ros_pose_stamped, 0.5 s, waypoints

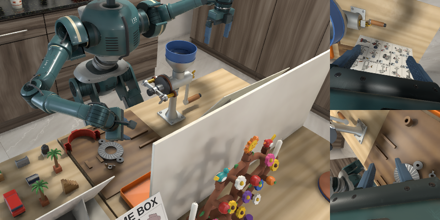R 494 -234 918, -18 63 -76, 68 -48 -56, 48. L 440 265 1150, 0 0 -100, 0 100 0, 110. Base. Camera 1192 -697 1682, -58 54 -62, 64 77 7
right_pose: {position: {x: 0.4941, y: -0.2336, z: 0.9178}, orientation: {x: -0.858, y: -0.379, z: -0.045, w: 0.344}}
right_gripper: {position: 0.0477}
left_pose: {position: {x: 0.4402, y: 0.2646, z: 1.1500}, orientation: {x: -0.001, y: 1.000, z: 0.000, w: 0.000}}
left_gripper: {position: 0.1100}
base: {forward: 0.0000, left: 0.0000, turn_left: 0.000}

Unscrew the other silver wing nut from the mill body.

right_pose: {position: {x: 0.4850, y: -0.1868, z: 0.9371}, orientation: {x: -0.869, y: -0.043, z: 0.083, w: 0.485}}
left_pose: {position: {x: 0.4403, y: 0.2645, z: 1.1499}, orientation: {x: -0.001, y: 1.000, z: 0.000, w: 0.000}}
base: {forward: -0.0001, left: 0.0000, turn_left: 0.000}
